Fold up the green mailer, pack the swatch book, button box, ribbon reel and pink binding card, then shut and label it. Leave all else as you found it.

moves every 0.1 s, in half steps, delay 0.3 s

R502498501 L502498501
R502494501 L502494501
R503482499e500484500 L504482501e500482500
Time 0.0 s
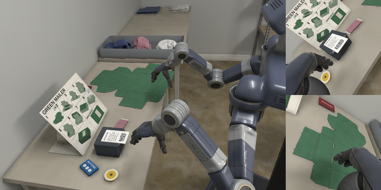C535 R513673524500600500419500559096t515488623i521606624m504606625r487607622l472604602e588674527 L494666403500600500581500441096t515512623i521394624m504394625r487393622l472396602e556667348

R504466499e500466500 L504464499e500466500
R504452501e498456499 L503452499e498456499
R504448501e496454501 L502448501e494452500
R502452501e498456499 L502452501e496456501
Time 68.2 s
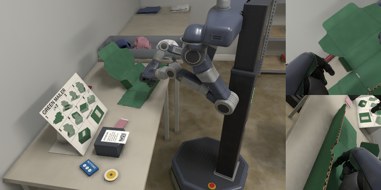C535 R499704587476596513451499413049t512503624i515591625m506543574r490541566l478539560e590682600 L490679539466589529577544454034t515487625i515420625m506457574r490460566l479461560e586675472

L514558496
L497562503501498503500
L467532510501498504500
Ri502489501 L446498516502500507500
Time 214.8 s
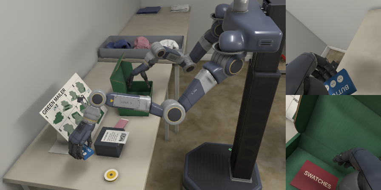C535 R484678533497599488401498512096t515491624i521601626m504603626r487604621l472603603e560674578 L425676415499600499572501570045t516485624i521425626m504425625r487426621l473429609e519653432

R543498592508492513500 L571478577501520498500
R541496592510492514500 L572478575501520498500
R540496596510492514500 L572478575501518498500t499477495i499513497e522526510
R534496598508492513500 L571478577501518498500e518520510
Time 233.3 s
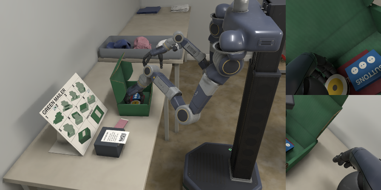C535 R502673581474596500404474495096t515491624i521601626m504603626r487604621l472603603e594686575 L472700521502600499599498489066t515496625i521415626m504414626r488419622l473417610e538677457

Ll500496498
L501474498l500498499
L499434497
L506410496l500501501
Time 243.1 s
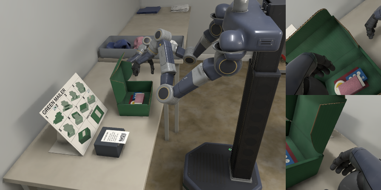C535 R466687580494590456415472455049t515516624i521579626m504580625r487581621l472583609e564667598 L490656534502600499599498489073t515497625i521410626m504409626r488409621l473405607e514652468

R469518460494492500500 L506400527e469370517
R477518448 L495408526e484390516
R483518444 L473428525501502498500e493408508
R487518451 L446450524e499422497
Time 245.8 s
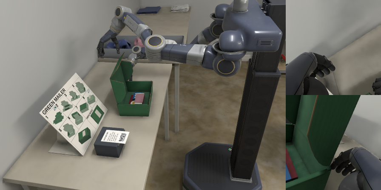C535 R456695564498587451419470450052t515513624i521580626m504581625r487581621l472583609e552662592 L443633551505600499599495489072t515497625i521410626m504409626r488409621l473407608e506604483

L557518488t500500499i500501500m500501500
L561514489t500501500m500501500
L562512491
R508498496 L561518493
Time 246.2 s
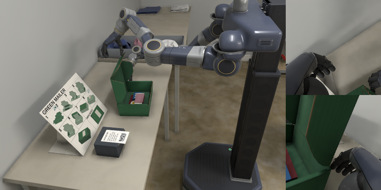C535 R456695564498587451419470450052t515513624i521580626m504581625r487581621l472583609e552662592 L451637550504600499599496489066t515493625i521412625m504411625r488411621l472409609e504609476

R515498492 L561526493t499502500e497520484
R520498490 L561534493e498520482
R521498488 L561538493
R514498490 L557540494
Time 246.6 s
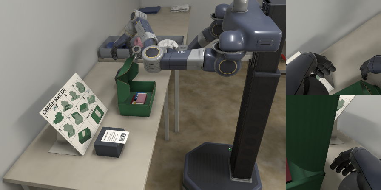C535 R458695564498587451419470450052t515513624i521580626m504581625r487581621l472583609e554663592 L466641548504600499599496490067t515494625i521412626m504411625r488411621l472409609e503614471

R506498496 L551544494t501501500
R503498499 L546548494
L545550492t503500500
L540548494501500511500t504499500
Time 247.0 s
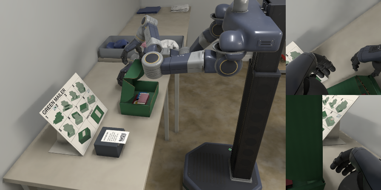C535 R460694562498587451419470450052t515514624i521580626m504581625r487581621l472583609e557666592 L478649547504600499599495490069t513496624i521412626m504411625r488411621l472409609e503620469

L533542496502500524500t504497500e503524491
L526538498504500531500t505496501e503518492
L520536498505500535500t505495501e503518497
L513538498503500535500e504518501
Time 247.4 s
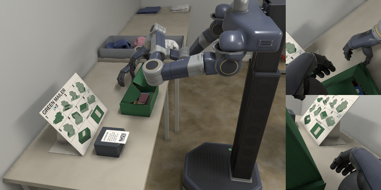C535 R460694562498587451419470450052t514514624i521580626m504581625r487581621l472583609e557666592 L487660545496600500599504489071t513498624i521412626m504412625r488411621l472409609e503626467

Rt502499500 L506536500504500533500t505494501e504516506
L499534502504500531500t505493501e504516506
Rt503498500 L494532500504500527500t504492501e504514506
Rt504498501 L487530500503498522500e503512503
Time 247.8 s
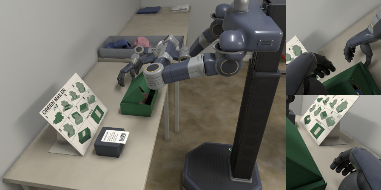C535 R460694562498587451419470450051t513514624i521580626m504581625r487581621l472583609e556666592 L490667545475597502596525489071t514498624i521412626m504412625r488411621l472409609e504630467

L484526499502498518500t502493500
L488526498501500504500t501494500
Rt503498500 L496528499499500491500t499497500
L499526497498500480500
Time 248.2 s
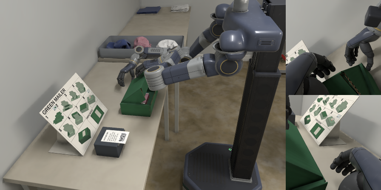C535 R460694562498587451419470450052t514513625i521580626m504581625r487581621l472583609e556666592 L487674545457590505590544490067t518493625i521412625m504411625r488411621l472409609e505633468

Rt504498500 L499526497497500472500t498498500m501503500
L499522496496500473500t498497500i500501500m501501500r500501501
Lt498493500i500505500m500503500r500502501l500503500
Lt499485500i500510501m500506501
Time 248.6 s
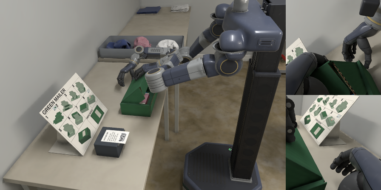C535 R460694562498587451419470450052t514513625i521580626m504581625r487581621l472583609e556666592 L487678545465594504593535490071t517495624i521409625m504408625r488408621l472409609e506635466

Lt500476499i500515501m500509501l500502500
Lt501475498i499516501m500510501r500505501l500502501
Lt501483498i499517500m500511500r500506500
Lt500496499i500509500m500505500r500502500
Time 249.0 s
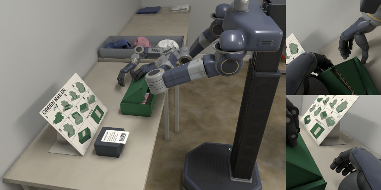C535 R460694562498587451419470450052t515513625i521580626m504581625r487581621l472583609e556666592 L487679545470595503595530489070t517492625i521408625m504406624r488406621l473412609e506635465

L505512497t500503500i500506501m500503501l500499500
Lt500506501i500504501m500502501r500501500
Rt503500500 Lt501505501i500503501m500501501r500501500l500498500
Lt501504500i500503500r500501500
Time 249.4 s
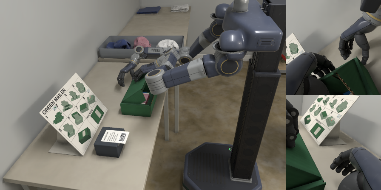C535 R460694562498587451419470450053t516512625i521580626m504581625r487581621l472583609e556666592 L487679545470595503595530489057t516482624i521411625m504409625r488409622l473413610e506635465

Rt502501499 Lt501502499i500502500l500498499
Lr500501500
Lt503496500i500504500m499502500r500502500
Rt502501500 Lt503496500
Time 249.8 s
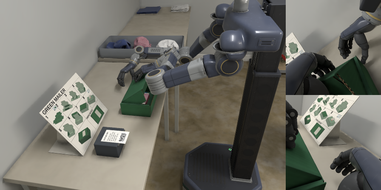C535 R460694562498587451419470450053t516512624i521580626m504581625r487581621l472583609e556666592 L487679545471596503595529489067t516491625i521409625m504408625r488409621l473412610e506635465

Lt502496500i500503500r500501500
Rt502501501 L504504501498498487500t501499500i500501500m500501500l500498500e499494504
L509500503497498478500t500501500i500500501m501500500r500499500l500499500
Rt502502501 L513500504497500478500t500502500i500499501m500499501r500499500l500499500
L515502505498500480500t500502500i500499500m500499501r500499500l500498499
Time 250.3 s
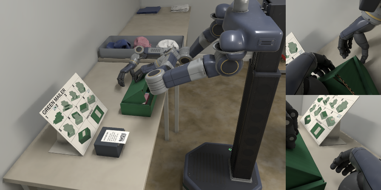C535 R460694562498587451419470450053t515512624i521580626m504581625r487581621l472583609e556666592 L488679545474596503596526490071t516493624i521408625m504407624r487408621l473413610e505634465

L516510503499500485500t500502500i500499500m500498500r500498500l500497499
Rt502502500 L518520502500502487500t500509500i501494500m501494500r500492500l499491497
L515520501t500512500i501491500m501491501r501488500l499487495
Lt500510499m502492501r501489500l499490495
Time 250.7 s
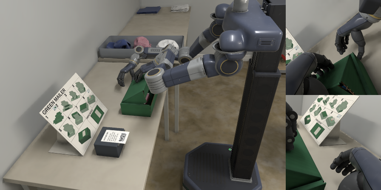C535 R460694562498587451419470449053t515513625i521580626m504581625r487581621l472583609e556666592 L490679546484599501598516490081t515499624i520404625m503402625r487405621l474412610e506635466

Lt501505498m501495500r500496500l499493497
L500502500499500497500i500501500m501498501r500503501
Lt501499500m500500501r500505501
Rt501501499 Lt503497501i500503501m500502501
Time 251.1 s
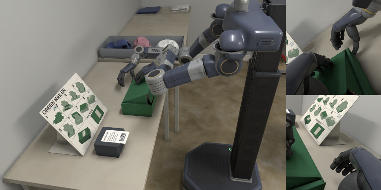C535 R460694562498587451419470450052t516513625i521580626m504581625r487581621l472583609e556666592 L492682546488599501599512489096t514514622i521394624m504391625r488391621l473401605e506636466

L501502496499500491500t502494502i500504501
L504506495498500480500t502493502i500506501m500503500r500503500
L506512496497500478500t501492502i500507502m500504500
L508514496497500478500t500494501i500510503m499505500e499502496
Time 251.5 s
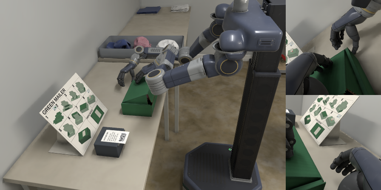C535 R460694562498587451419470450052t516513624i521580626m504581625r487581621l472583609e556666592 L492682546489599501599511489096t515514622i521394624m505390625r488394622l472398603e506636466

L505516497498500480500t499496501i499512504m499506501e499502496
Rt500501501 L503518497498500480500i499511503m499508502r500499500
L505516497499500485500i499510502m499509502
Rt499500500 Lt499502500i500504500
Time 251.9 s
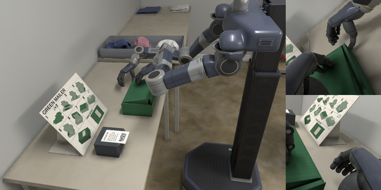C535 R460694562498587451419470450052t516514624i521580626m504581625r487581621l472583609e556666592 L493683546503600499599497489096t516508623i521397625m505389624r488397621l472398603e506636465

Rt499499500 L505512497t499503500i500502500m500507502
Lt499503500i500503501
Li500504501m500508503
Li500502501
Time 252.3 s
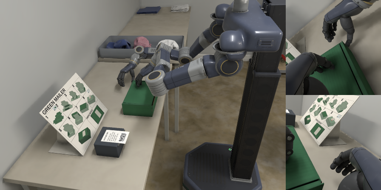C535 R460694562498587451419470450051t515514624i521580626m504581625r487581621l472583609e556666592 L493684545507600499599493489095t515508624i520405627m504392624r488396622l472398603e506637465

Li501500500
Li501498499m500509502
Li500497499
Li500493498m499510502
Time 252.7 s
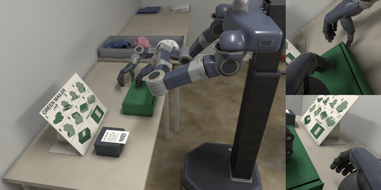C535 R460694562498587451419470450052t515513624i521580626m504581625r487581621l472583609e556666592 L493684545507600499599493489095t515509624i520406628m504392625r488396622l472398603e506637465

Li500490497
Li501489497
Li501488496m500511503
Li500491498
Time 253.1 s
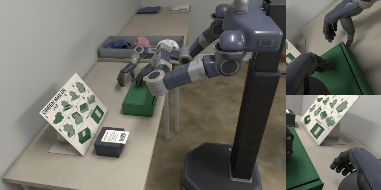C535 R460694562498587451419470450052t515513624i521580626m504581625r487581621l472583609e556666592 L493684546507600499599493489096t515509624i521404627m504392625r488396622l472398603e506637465

L506510496t500498500i500497499m500511502r500502500l500499500
R500486513 L506492496t500489500i500508500m500514500r500510500l500505503
R500468532 L504466495t500487500i500514500r500512500l501508504
R506450544 L498450482500500500500t500488500i500512500m500510500r500512500l500510505
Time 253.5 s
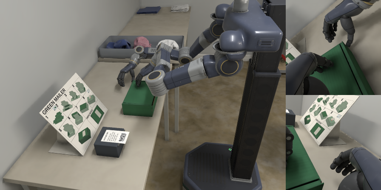C535 R460694562498587451419470450052t515513624i521580626m504581625r487581621l472583609e556666592 L494684545507600499599493489096t515507624i521397625m504394625r488398622l472398603e506637465

R519440544 L494452460501502509500t500488500i500512500m500512500r500512500l500511503e491478463
R532440536504506501500 L487470432502502518500t500486500i500513500m500512500r500512500l500510502e494484430
R542448525508514503500 L481492405504502525500t500489500i500512500m500512500r500512500l500512500e505500403
R542462512509520503500 L481502394506502527500t500497500i500505500m500505500r500505500l500505500e517510386
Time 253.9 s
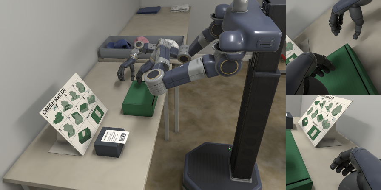C535 R462685571498587451419470450052t515513624i521580626m504581625r487581621l472583609e556663596 L493676541505600499599494489066t515493624i521413625m504411626r488413622l472410609e505634461

R537474502511522504500 L481504392506502527500t500498500i500503500m500505500r500504500l500504500e528506381
R537486498513524506500 L481502392503502528500t500497500i500503500m500501500l500502500e538500380
R537490498515528507500 L481502392503502528500t500501500i500501500m500501500r500501500l500501500e552494378
R539490496515530507500 L481502394505502529500t500495500i500503500m500502500l500501500e567492383
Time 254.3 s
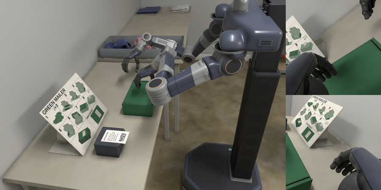C535 R471676575487591460413471461052t515513624i521580626m504581625r487581621l472583609e566669598 L487675516482598503598518487045t515483624i521424625m504422625r488424622l473421609e508634437

R540488494515530507500 L483504395505502529500t500499500i500499500e581488386
R540488494517530506500 L481504394505502529500i500499500e593480392
R538490494517530506500 L479502394505502529500t500502500e607478401
R538490494515530507500 L485502394503502528500t500501500e620482412
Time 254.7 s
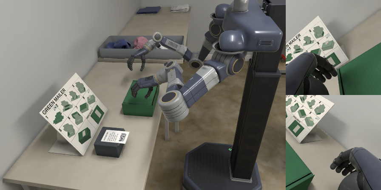C535 R479673575474593475407469479052t515513624i521580626m504581625r487581621l472583609e578677591 L482675493461592507591540487040t515480624i521426625m504424625r488424622l473422609e523632410

R538490494515530507500 L493502396503500528500e627490429
R538490494517530506500 L503500398506500527500e639494443
R538492494517530506500 L512500394506502527500e653498461
R528494497511520506500 L523502394504502527500e653496478
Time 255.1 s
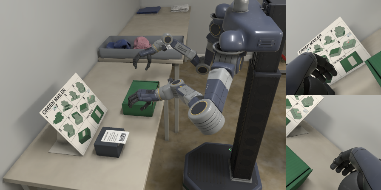C535 R486672575466594491406466496052t515513624i521580626m504581625r487581621l472583609e586683582 L478676472444582510581557487041t515481624i521425625m504425625r488424622l473422609e549628390

R513496500504508501500 L534504400502502526500e615474490
L537502403502502524500e559438493
L533500401504502525500e517426493
L524498428504502520500e508454496
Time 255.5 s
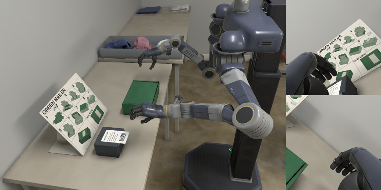C535 R491670574463593504408462508052t515513624i521580626m504581625r487581621l472583609e591686575 L484676446427567513566574488041t515481624i521425625m504425625r488424622l473422609e580625384

L511496472503502509500e504488499
hold
hold
hold
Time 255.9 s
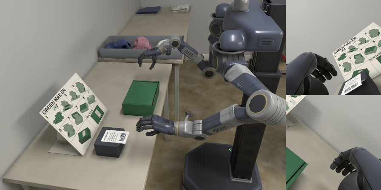C535 R491670574463593504407463507052t515513624i521580626m504581625r487581621l472583609e591685576 L488676434421559516558581489041t515481624i521425625m504425625r488424622l473422609e584615383

hold
hold
R503500503 L501496504
hold
R501500503
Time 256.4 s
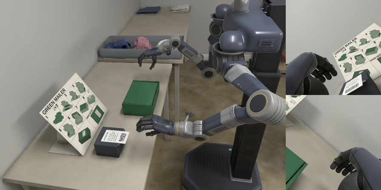C535 R491670574463593504407463507052t515513624i521580626m504581625r487581621l472583609e590686576 L487676434421559516558581489041t515481624i521425625m504425625r488424622l473422609e584615383

hold
hold
L477520507
L447540512
L437548512
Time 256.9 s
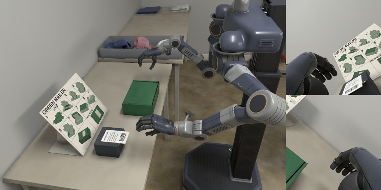C535 R491670574463593504407463507052t515513624i521580626m504581625r487581621l472583609e590686576 L487675434421559516558581489041t515481624i521425625m504425625r488424622l473422609e584615383

L439544511
L453530507
L468514506
L475506506
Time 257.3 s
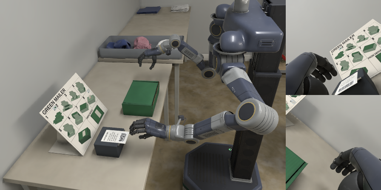C535 R491670574463593504407463507052t515513624i521580626m504581625r487581621l472583609e590686576 L476684437421559516558581489041t515481624i521425625m504425625r488424622l473422609e572627384

L477506505
L485502501
hold
hold
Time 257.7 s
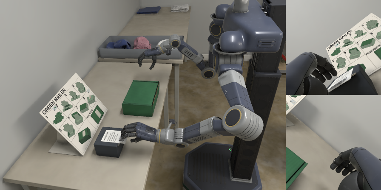C535 R491670574463593504407463507052t515513624i521580626m504581625r487581621l472583609e590686576 L468688438421559516558581489041t515481624i521425625m504425625r488424622l473422609e567631386

L504498501
hold
hold
Lt500495500i500505500m500505500r500505500l500505500
